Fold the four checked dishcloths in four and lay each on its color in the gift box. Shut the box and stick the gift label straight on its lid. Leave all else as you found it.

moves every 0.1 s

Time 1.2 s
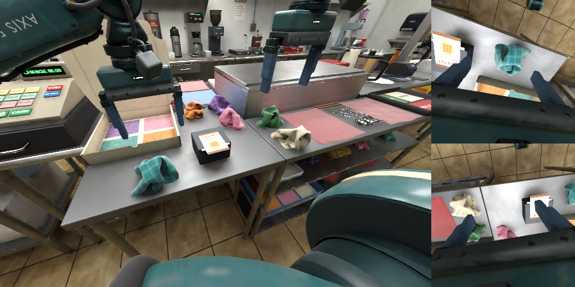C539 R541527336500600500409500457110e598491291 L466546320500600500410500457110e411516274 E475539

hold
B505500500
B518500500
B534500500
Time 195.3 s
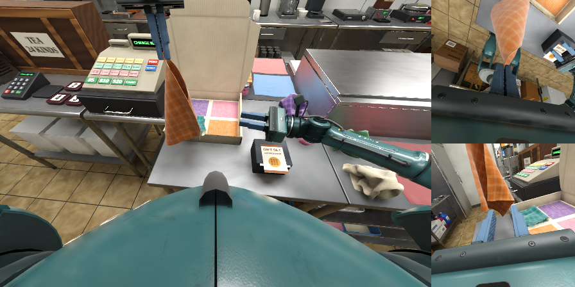C552 R520578336403501525525500597028e622564268 L473534334505594467599500517002e426483291 E500552

hold
hold
hold
hold
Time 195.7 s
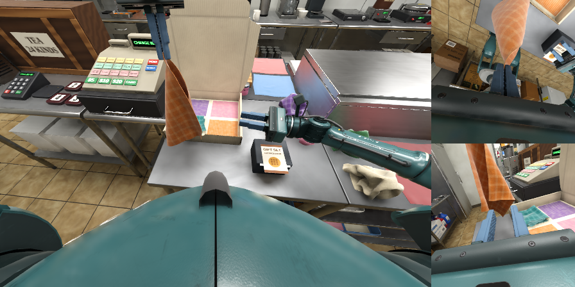C552 R520578336403501525525500597028e622564268 L473534334505594467599500517002e426483291 E500552

hold
hold
hold
hold
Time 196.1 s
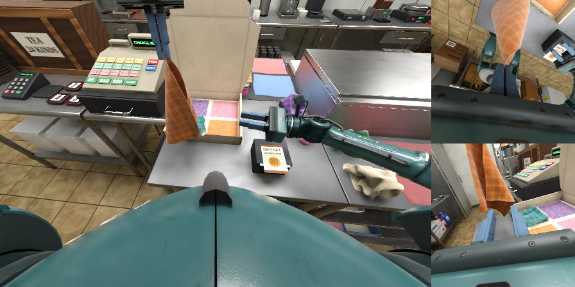C552 R520578336403501525525500597028e622564268 L473534334505594467599500517002e426483291 E500552

hold
hold
hold
hold
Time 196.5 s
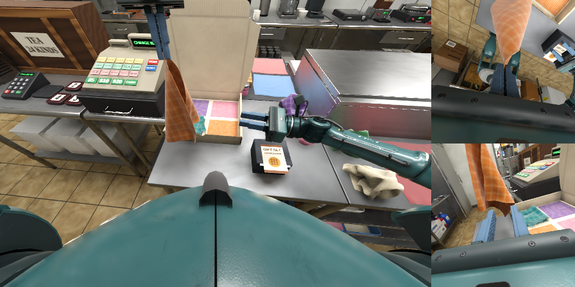C552 R520578336403501525525500597028e622564268 L473534334505594467599500517002e426483291 E500552

hold
hold
hold
hold
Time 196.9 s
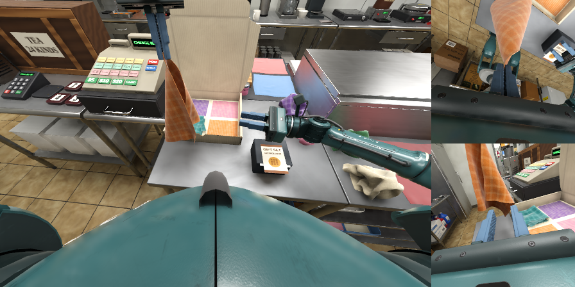C552 R520578336403501525525500597028e622564268 L473534334505594467599500517002e426483291 E500552

hold
hold
hold
hold
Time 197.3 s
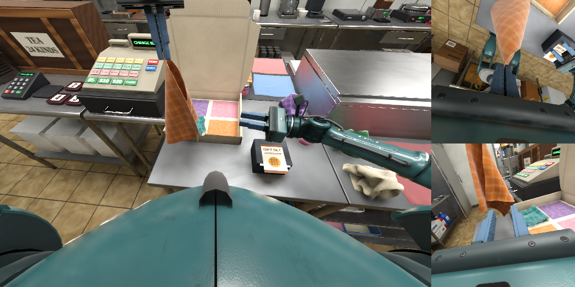C552 R520578336403501525525500597028e622564268 L473534334505594467599500517002e426483291 E500552

hold
hold
hold
hold
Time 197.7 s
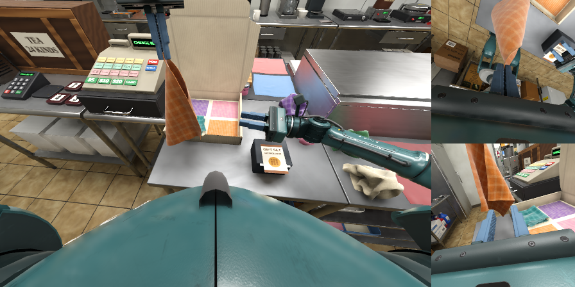C552 R520578336403501525525500597028e622564268 L473534334505594467599500517002e426483291 E500552

hold
hold
R497502500500500500505 L500500500500494500500e495502501
R495504501500501500500 L501500500500489500500
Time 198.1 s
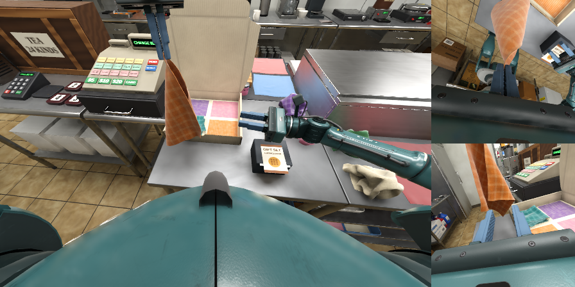C552 R519578336403500525525500597033e622564268 L473534334507594467597501522002e426484291 E500552

R494505501 L501500501500487500500e491502499
R495504501500501500497 L501499500500486500500
R495504501500501500500 L501500500500486500500e491502498
R494503501500502500500 L501500500500486500500e489504499
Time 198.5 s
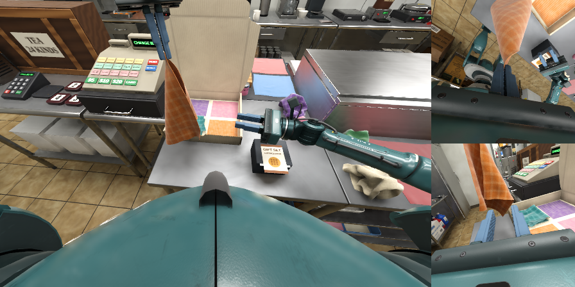C552 R517580336404500526526500596030e621566269 L473534334513594469592501540002e422484290 E500552

R494503501 L501500500500487500500
R495503501500501500500 L500500501500487499500
R495504501500501500500 L501500500500486500500e491501497
R494504501500501500500 L501500500500486500500e490504499
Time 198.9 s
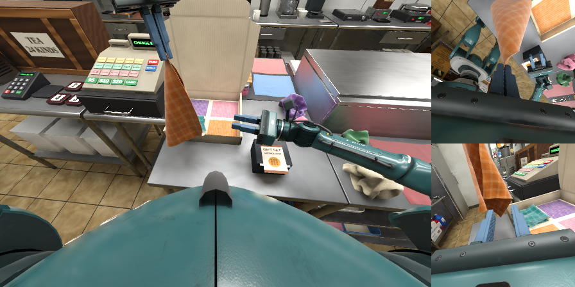C552 R514582337404500528528500596030e620568270 L474534334520594473580500560002e418485289 E500552

R494503501500502500500 L501500501500487500500
R494503501 L501500500500487500500
R495503500500501500500 L501499500500486500500
R495504501500501500500 L500499500500486500500e491501496
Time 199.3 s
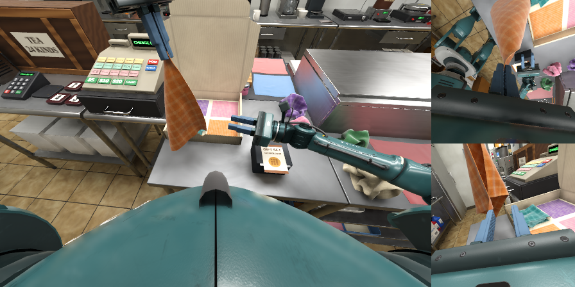C552 R512583337405500530530500595030e618569271 L474533334525594477566500575002e415484287 E500552

R495504501500501500500 L500500501500486500500
R495504501500501500500 L500500501500487500500e491502497
R495503501500502500500 L501499501500487500500
R494503501 L501500501500486500500
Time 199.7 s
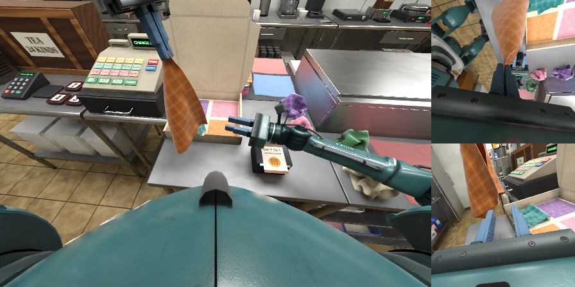C552 R510584338405500532532500595030e617572271 L474533334529594483550500587002e411485286 E500552

R494503500500501500500 L501500501500486500500e493500495
R494504501 L501500501500487500500
R494504501500501500500 L500500500500487500500e493501496
R495504502500502500500 L500500500500487499500
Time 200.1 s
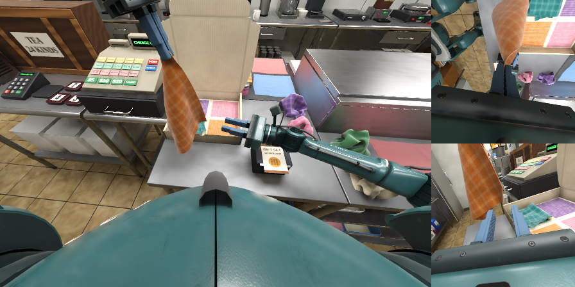C552 R507586338406500534534500594030e615574272 L475533334532594489531500595002e409485284 E500552

R497502501 L500500500500492499500
L500500501500497500500
hold
hold
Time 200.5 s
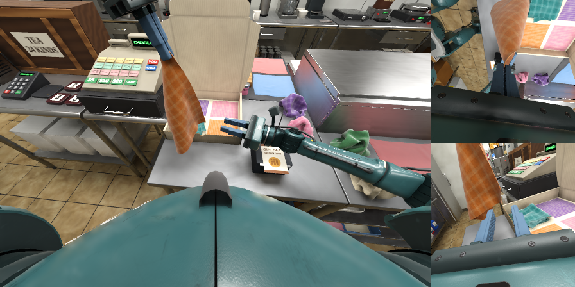C552 R507586338406500535535500594030e614575272 L475534335533594491526500596002e408485283 E500552

hold
hold
hold
hold
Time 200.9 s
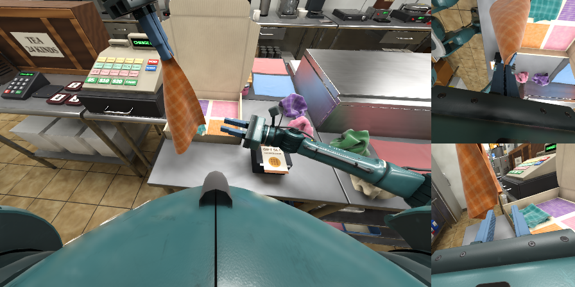C552 R507586338406500535535500594030e615575272 L475533335533594491527500596002e408485283 E500552

hold
hold
hold
hold
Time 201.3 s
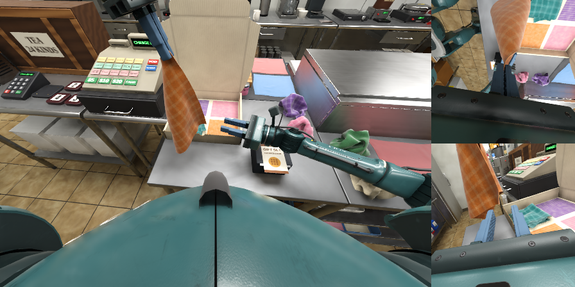C552 R507586338406500535535500594030e615574272 L475534335533594491527500596002e408485283 E500552

hold
hold
hold
hold
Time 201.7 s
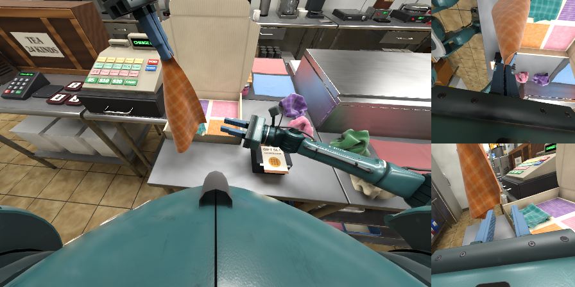C552 R507586338406500535535500594030e615574272 L475534335533594491527500596002e408485283 E500552

hold
hold
hold
hold
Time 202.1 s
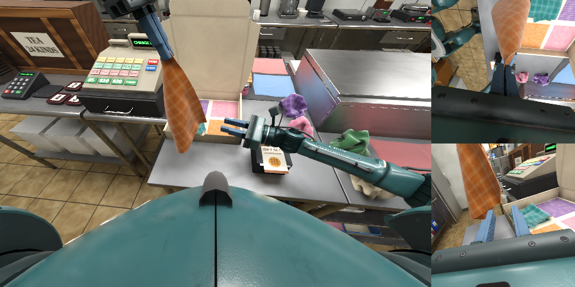C552 R507586338406500535535500594030e615574272 L475534335533594491527500596002e408485283 E500552

hold
hold
hold
hold
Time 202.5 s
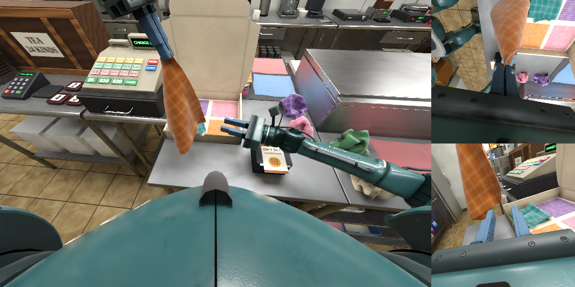C552 R507586338406500535535500594030e615574272 L475534335533594491527500596002e408485283 E500552

hold
hold
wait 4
R498500501500499500500
R490499504500494500500e494493516
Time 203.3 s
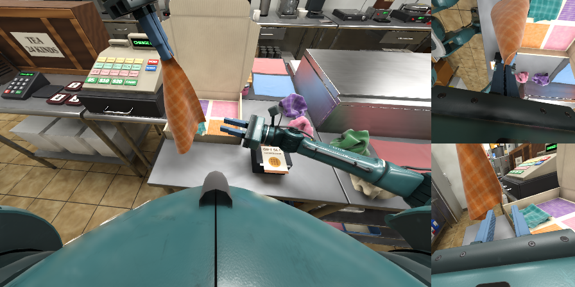C552 R506586339406500533533500594030e614574272 L475533335533594491527500596002e408485283 E500552

R481499507500489500500
R477499508500486500500
R476500507500487499503 L500500500
R476500506500492499500
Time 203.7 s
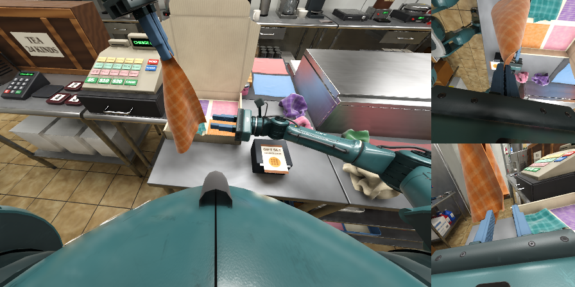C552 R496586342401501515515500599033e607571285 L475533334533594491527500596002e408485283 E500552

R477501504500497500495
R477501503
R479500503
R487500502
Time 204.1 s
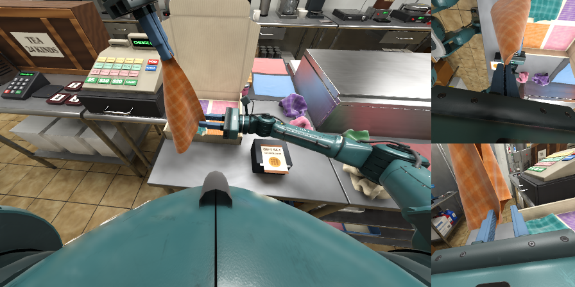C552 R486586343401500513513500599028e599573290 L475533334533594491527500596002e408485283 E500552

hold
hold
hold
hold
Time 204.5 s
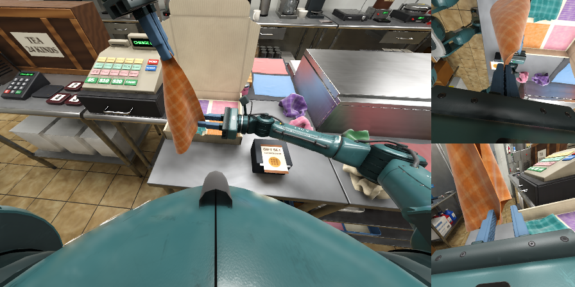C552 R486586344401500514514500599028e599573291 L475533334533594491527500596002e408485283 E500552

hold
hold
R500500500500500500472
hold
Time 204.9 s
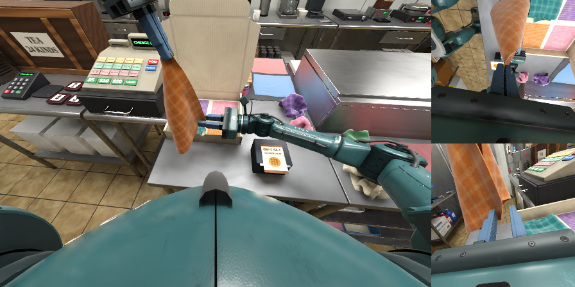C552 R486586344401500514514500599019e599573291 L475533334533594491527500596002e408485283 E500552

hold
hold
hold
hold
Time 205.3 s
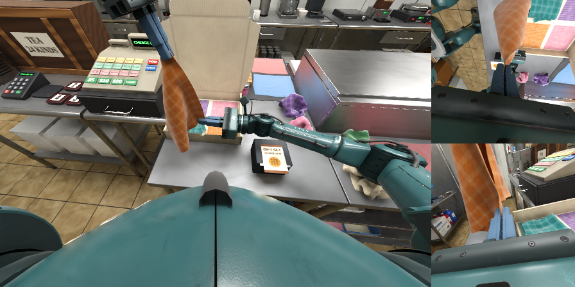C552 R486586344401501514514500599002e599573291 L475533334533594491527500596002e408485283 E500552

hold
hold
hold
hold
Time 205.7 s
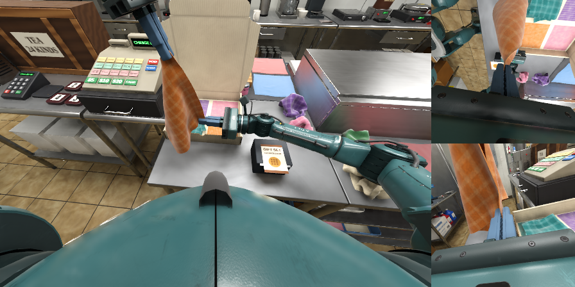C552 R486586344401500514514500599002e599573291 L475533334533594491527500596002e408485283 E500552

hold
hold
hold
hold
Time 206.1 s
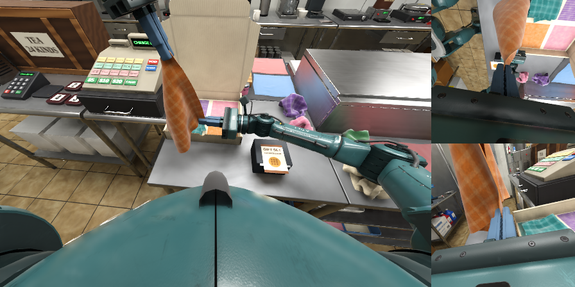C552 R486586344401500514514500599002e599573291 L475533334533594491527500596002e408485283 E500552

hold
hold
hold
hold
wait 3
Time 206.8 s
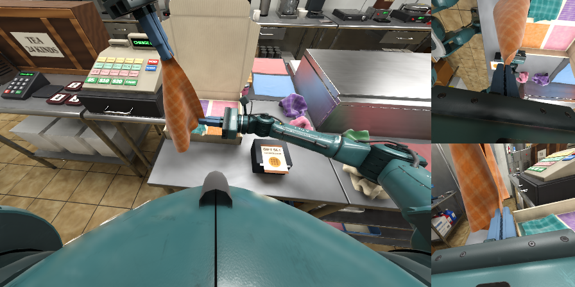C552 R486586344401500514514500599002e599573291 L475533334533594491527500596002e408485283 E500552

hold
hold
hold
hold
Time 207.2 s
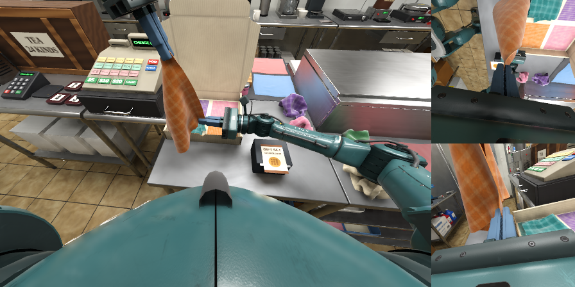C552 R486586344401500514514500599002e599573291 L475533334533594491527500596002e408485283 E500552

hold
hold
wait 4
R505494495500500494500 L496500497500499498500
R511487490499500487500 L492500493499498496500
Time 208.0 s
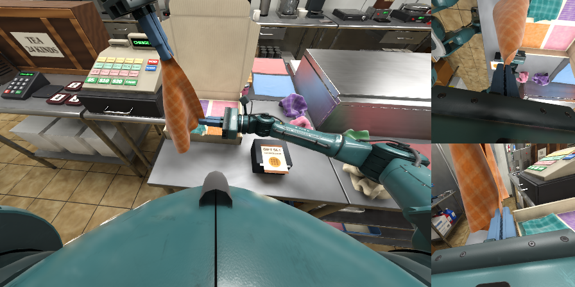C552 R487586343401504514514500599002e600571291 L474534334534594491526500596002e406485282 E500552

R514484487498500485500 L491499491499498495500
R513485486498499485500 L492499492499498495500
R513486487498499485500 L492500493499498496500
R513485487498499485500 L491500493499498496500e483509494
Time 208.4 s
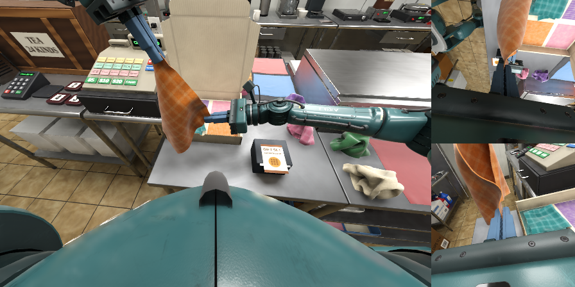C552 R493579337404526513514499599002e608547294 L470533331540591490523500597002e400487279 E500552

R512485487498499485500 L491501493499498495500e481513495
R509485488498500484500 L490502493499498495500e482514494
R509485488498500484500 L490503493499498495500
R510485488499499485500e487438492 L491502493499498495500
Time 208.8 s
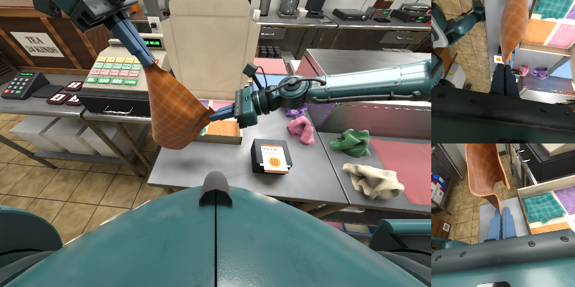C552 R497572331413547512513500599002e607520293 L466534327547588491520500598002e392493276 E500552

R510485488499499485500e485442488 L491502492499498496500
R510485487498499485500e482446485 L491503492499498496500
R508487487498499485500e480451483 L491506493499498495500
R506487487499500485500e477455483 L492508493499499495500
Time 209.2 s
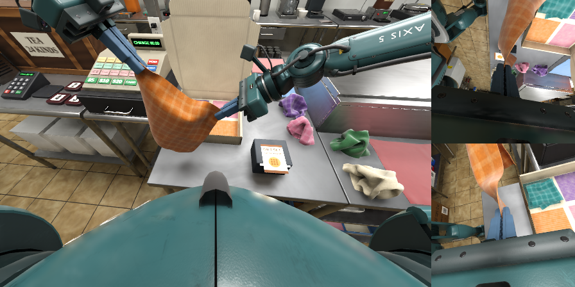C552 R501566326425566509512499599002e600496286 L463536324554584491517500598002e385497272 E500552

R505488487498500485500 L492509492499499496500
R505488487498499485500 L491509492499498496500
R506488487498499485500 L491509493499497495500e485519491
R506488487499500485500e481476483 L492509493499498495500e485523492
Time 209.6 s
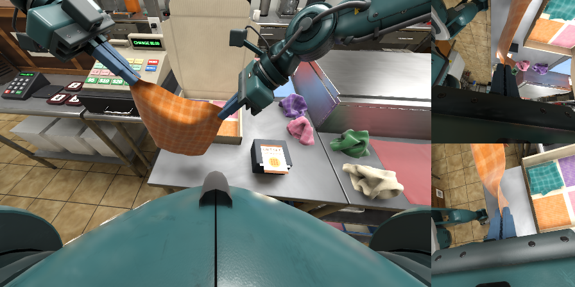C552 R504561320442581507511499599002e590481279 L459540321560580491515500599002e379504268 E500552

R504489487498500485500e483482487 L492511493499498495500
R502490488498499485500e481485491 L492513493499498496500
R500490488498499485500e482488493 L491513493499498496500
R501489487498499485500e483490494 L490513493499498495500
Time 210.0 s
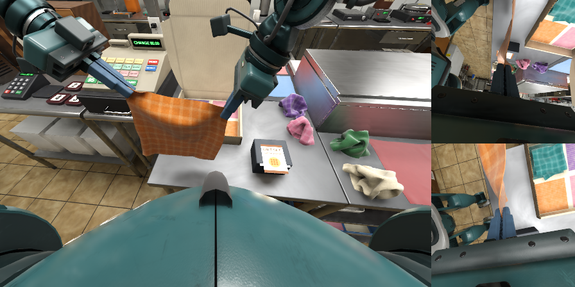C552 R505557315459591505511499599002e582474274 L456544318565576492512500599002e374512263 E500552

R501489487498500485500e484492496 L490513493499498495500
R500489488499500486500e485494498 L491513493499498496500
R500494493499500491500 L495508496
L499502499500500499500
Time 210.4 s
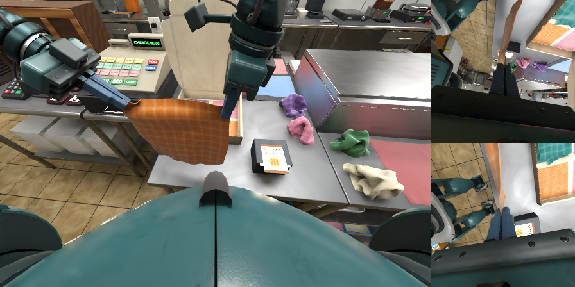C552 R505552310480598503511499599002e576471273 L452550315570571493510501600002e370518259 E500552

hold
L500500500
hold
hold
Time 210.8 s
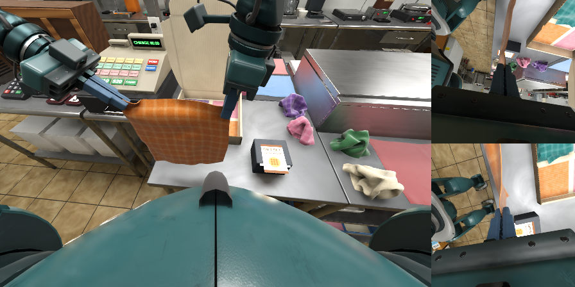C552 R505552310480598502511500599002e576471273 L452550315570571492510501600002e370518259 E500552

hold
hold
hold
hold
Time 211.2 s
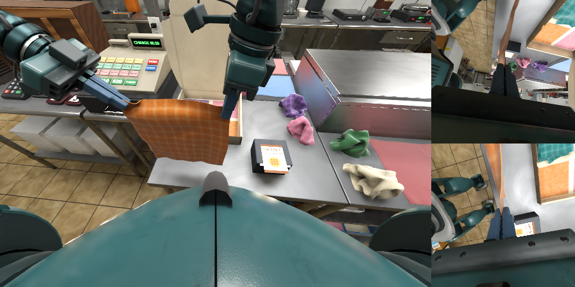C552 R505552310480598502511500599002e576471273 L452550315570571492510501600002e370518259 E500552

hold
hold
hold
hold
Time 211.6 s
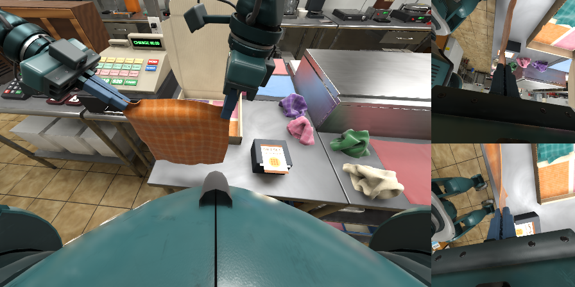C552 R505552310480598502511500599002e576471273 L452550315570571492510501600002e370518259 E500552

hold
hold
hold
hold
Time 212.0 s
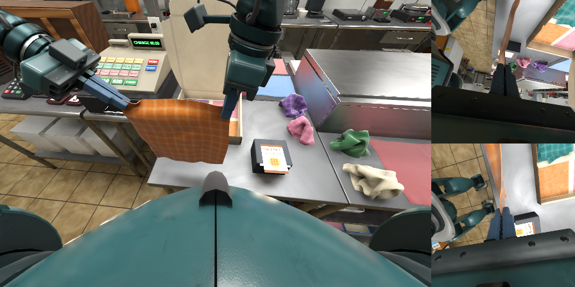C552 R505552310480598502511500599002e576471273 L452550315570571492510501600002e370518259 E500552

hold
hold
hold
hold
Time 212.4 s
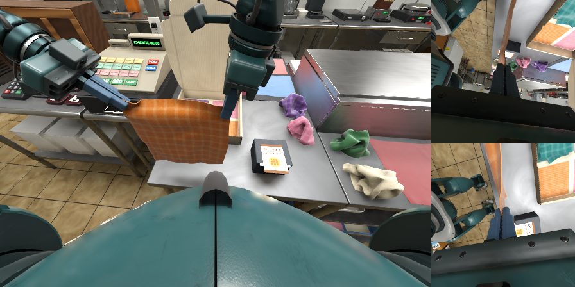C552 R505552310480598502511500599002e576471273 L452550315570571492510501600002e370518259 E500552

hold
hold
hold
hold
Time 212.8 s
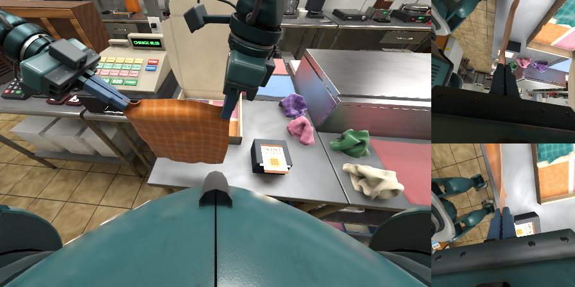C552 R505552310480598502511500599002e576471273 L452550315570571492510501600002e370518259 E500552

hold
hold
hold
hold
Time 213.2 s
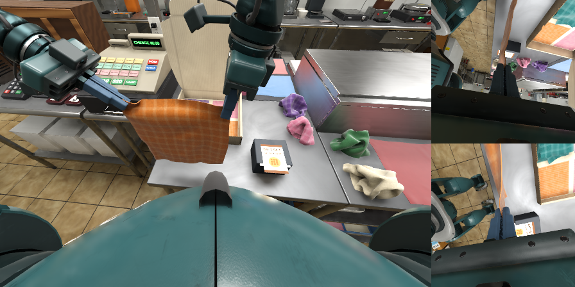C552 R505552310480598502511500599002e576471273 L452550315570571492510501600002e370518259 E500552

hold
hold
hold
hold
hold
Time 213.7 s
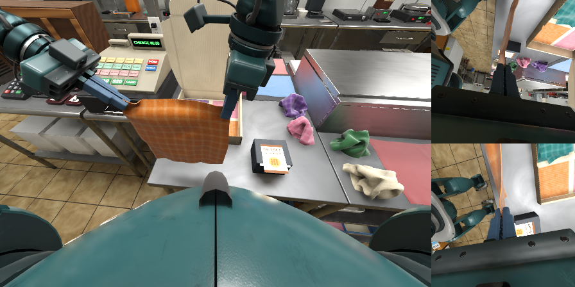C552 R505552310480598502511500599002e576471273 L452550315570571492510501600002e370518259 E500552

R499504490498499500500e505504505 L498505490498500500500
R498509480495499500500e509508509 L497510480495500501500
R497512476494500501500e509509510 L497512476494500501500
R497512476494500501500e508509510 L497513476494500501500e494519488
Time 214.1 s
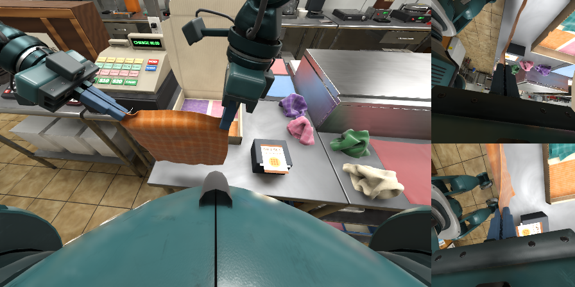C552 R504555303479598497510505599002e579474276 L451553308570571489510506599002e368522255 E500552

R498511476494500500500e505507508 L496513477494500501500e494521487
R498511476494500500500e502504505 L495514477494500501500
R498510476494500501500e501502503 L495513476494500500500
R499511477494500501500 L496513477494500501500
